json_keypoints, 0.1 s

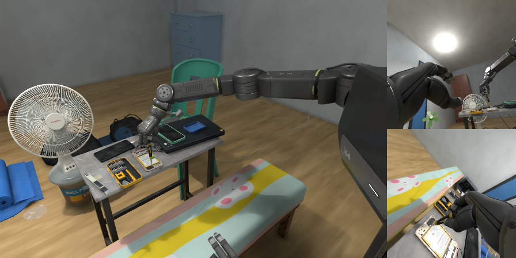R 673 -299 101, 6 1 -100, 58 81 4, 6, tips 14 30 104, 19 49 105, 5 49 104, -8 36 46, -19 35 42. L 399 82 109, 53 -82 -19, -42 -7 -90, 41, tips 12 -13 105, 20 -66 106, 5 -66 105, -8 -34 55, -18 -33 50. Camera 416 414 602, 11 -86 -50, -99 -13 0
{"right": {"points": [665.6, -300.5, 221.3, 665.3, -309.5, 100.9, 680.4, -288.6, 102.1], "thumb": [13.8, 30.1, 104.0], "index": [19.2, 48.6, 104.8], "middle": [4.8, 48.5, 104.4], "ring": [-8.1, 36.0, 46.4], "little": [-18.5, 34.8, 42.3]}, "left": {"points": [335.0, 181.3, 131.7, 386.3, 80.3, 81.8, 412.0, 84.5, 136.7], "thumb": [12.4, -12.6, 104.7], "index": [19.8, -65.8, 105.5], "middle": [5.1, -66.2, 105.2], "ring": [-8.4, -33.9, 55.2], "little": [-18.0, -33.0, 49.7]}}

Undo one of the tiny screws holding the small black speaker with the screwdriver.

{"right": {"points": [665.4, -298.6, 227.2, 665.1, -306.0, 107.1, 680.0, -292.7, 107.8], "thumb": [12.2, 45.2, 97.9], "index": [17.8, 39.9, 101.8], "middle": [4.8, 41.5, 101.4], "ring": [-8.2, 35.3, 47.1], "little": [-18.3, 34.8, 42.2]}, "left": {"points": [334.6, 181.3, 132.0, 385.9, 80.2, 82.1, 411.5, 84.4, 137.0], "thumb": [12.4, -12.7, 104.7], "ring": [-8.4, -33.7, 55.2], "little": [-17.5, -33.1, 48.9]}}
